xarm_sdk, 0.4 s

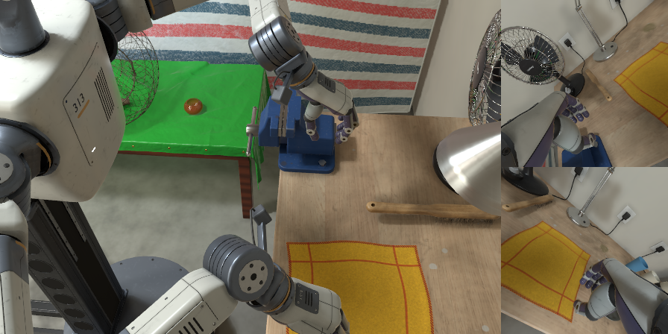R 534 -275 513, 0 0 -100, 100 2 0, 31, tips 15 23 125, 21 69 125, 4 69 125, -12 70 122, -27 72 109. L 544 84 581, 0 0 -100, -100 -1 0, 31, tips 15 -23 125, 21 -69 125, 4 -69 125, -12 -71 122, -27 -72 109. Base. Camera 508 -594 1252, -12 65 -75, 99 13 -4
right.set_servo_cartesian([533.9, -274.7, 512.9, -179.8, -0.1, 91.1])
right.set_gripper_position(276)
right.move_thumb(15.0, 23.1, 124.6)
right.move_index(21.0, 69.2, 125.4)
right.move_middle(4.1, 69.3, 125.5)
right.move_ring(-12.5, 69.7, 121.8)
right.move_little(-27.2, 71.7, 109.0)
left.set_servo_cartesian([544.0, 83.8, 580.9, 179.9, 0.1, -89.4])
left.set_gripper_position(276)
left.move_thumb(15.1, -23.1, 124.6)
left.move_index(21.0, -69.2, 125.4)
left.move_middle(4.1, -69.3, 125.5)
left.move_ring(-12.5, -71.1, 121.7)
left.move_little(-27.2, -71.7, 109.0)
base.move(0.0, 0.0, 0.0)

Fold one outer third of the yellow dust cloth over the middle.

right.set_servo_cartesian([522.6, -282.3, 472.2, -179.9, 0.0, 91.4])
right.set_gripper_position(145)
right.move_thumb(15.5, 30.9, 123.1)
right.move_index(21.0, 64.4, 125.0)
right.move_middle(4.1, 65.9, 125.0)
right.move_ring(-12.5, 68.3, 121.8)
right.move_little(-27.2, 69.8, 109.1)
left.set_servo_cartesian([521.0, -17.1, 529.7, 179.9, 0.0, -88.9])
left.set_gripper_position(145)
left.move_thumb(15.6, -30.9, 123.1)
left.move_index(20.9, -63.5, 124.5)
left.move_middle(4.1, -65.9, 125.0)
left.move_ring(-12.5, -68.2, 121.7)
left.move_little(-27.2, -69.8, 109.1)
